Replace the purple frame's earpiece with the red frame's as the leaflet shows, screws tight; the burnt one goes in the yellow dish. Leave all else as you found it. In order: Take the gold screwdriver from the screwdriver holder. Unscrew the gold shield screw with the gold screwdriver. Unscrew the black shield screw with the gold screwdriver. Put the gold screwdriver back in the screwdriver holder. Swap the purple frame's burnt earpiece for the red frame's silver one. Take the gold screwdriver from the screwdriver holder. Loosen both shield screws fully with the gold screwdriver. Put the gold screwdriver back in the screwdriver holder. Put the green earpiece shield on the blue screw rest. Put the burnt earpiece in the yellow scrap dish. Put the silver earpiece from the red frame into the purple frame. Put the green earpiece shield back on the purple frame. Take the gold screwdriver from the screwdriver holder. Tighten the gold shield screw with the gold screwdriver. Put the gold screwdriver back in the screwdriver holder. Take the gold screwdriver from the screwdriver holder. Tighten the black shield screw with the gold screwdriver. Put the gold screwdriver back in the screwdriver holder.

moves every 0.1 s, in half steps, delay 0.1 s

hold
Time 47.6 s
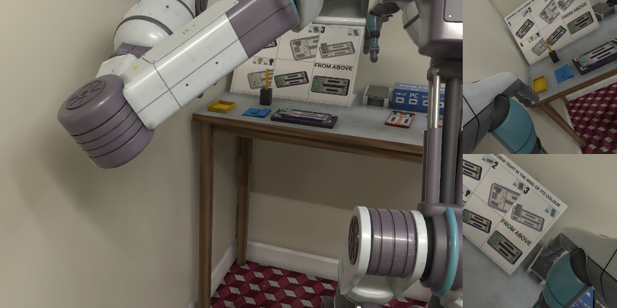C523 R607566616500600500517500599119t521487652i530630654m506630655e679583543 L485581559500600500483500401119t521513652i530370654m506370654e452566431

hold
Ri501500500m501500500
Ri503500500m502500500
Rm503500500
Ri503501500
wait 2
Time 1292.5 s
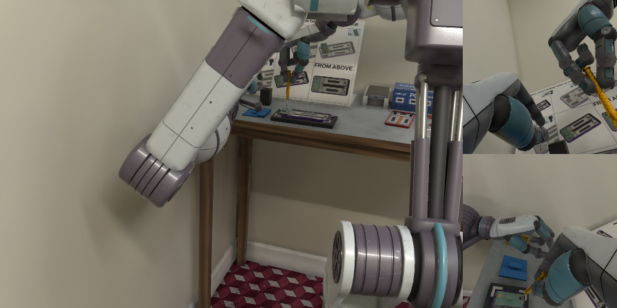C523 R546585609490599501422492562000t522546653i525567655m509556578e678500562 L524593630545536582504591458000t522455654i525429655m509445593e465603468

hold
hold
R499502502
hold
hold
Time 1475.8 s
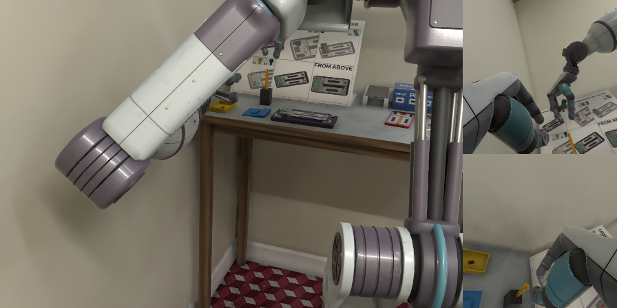C523 R534570637496600505432494573011t521536653i523580655m509554592e658497568 L505577590545536582504591458004t521460653i524424655m509445593e450582427

R538484466t500501500i500500499 L478486475t500501500i500499500
R542494464t500498500i500502500 L479488478t500504500i499496500
R545494463t500495500i499505500 L483488483t500506500i499494500
R548494463t500491500i499509500 L491494489t500509500i499491500
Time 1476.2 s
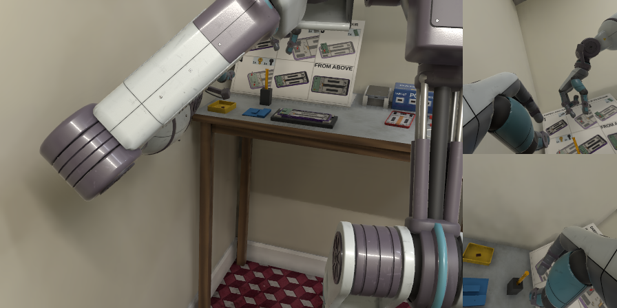C523 R543566630496600505432493573014t521534653i523582654m509554593e668492565 L500573584545536582504591458009t521462653i523421655m509445593e447575421

R547496460t500489500i498511500 Lt500511500i499490500
R549496461t500489500i499511500 Lt501511500i499489500
R549496461t500489500i499511500 Lt500512500i499489500
R551496462t500489500i500511500 Lt500512500i499489500
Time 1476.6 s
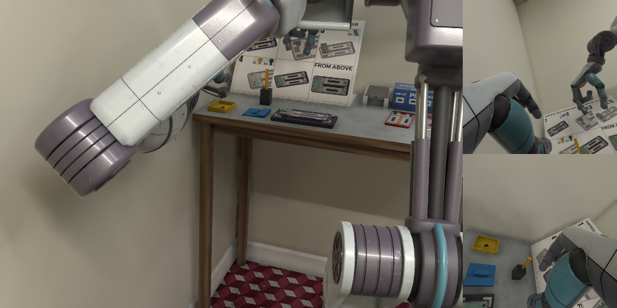C523 R554565621495600505432493573032t521522653i521594655m509554593e681491561 L499572583545536582504591458027t521474653i522409655m509445593e447573420

R550498459t500488500i500511500e552488475 Lt500512500i500489500
R546500462t500488500i500511500 Lt500511500i500490500
R540502467t500488500i500511500 Lt500507500
R525502481t500489500i500511500
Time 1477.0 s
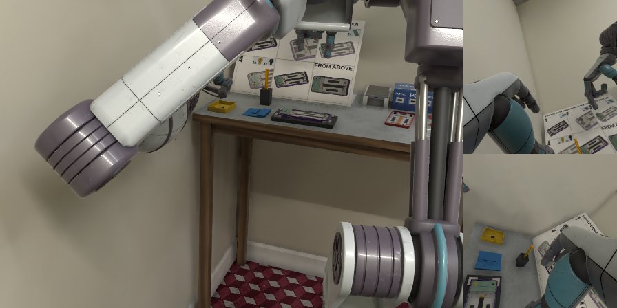C523 R565564612495600505432493573056t521506654i521611655m509554593e694489554 L499572583545536582504591458050t521490654i521394655m509445593e447573420

Rt500489500i500510500
R500500500i500507500
hold
hold
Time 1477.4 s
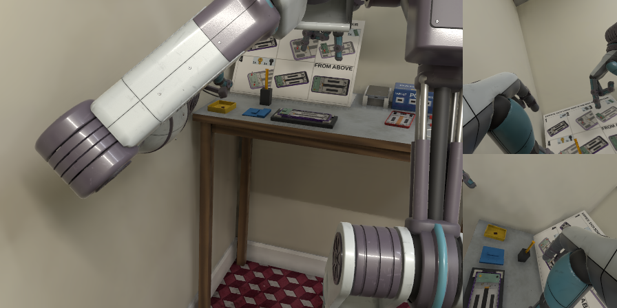C523 R568564610496600505432494573075t521494654i521623655m509554593e696489553 L499572583545536582504591458053t521492653i521393655m509445593e447573420

hold
hold
hold
hold
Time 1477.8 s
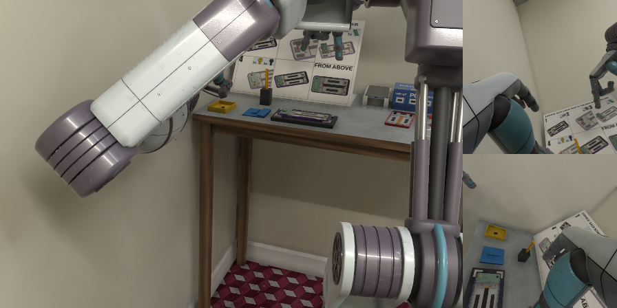C523 R568564610496600504432494573075t521493654i521622655m509554593e695489553 L499572583545536582504591458053t521492653i521393655m509445593e447574420

hold
hold
hold
hold
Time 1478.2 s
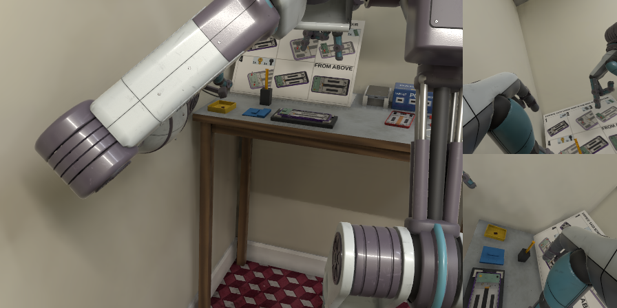C523 R567564610496600504432494573075t521493654i521622655m509554593e695489553 L499572583545536582504591458053t521492653i521393655m509445593e447574420

hold
hold
hold
hold
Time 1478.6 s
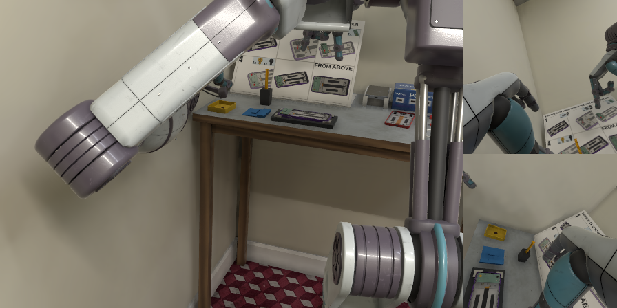C523 R567564610496600504432494573075t521493654i521622655m509554593e695489553 L499572583545536582504591458053t521492653i521393655m509445593e447574420

done
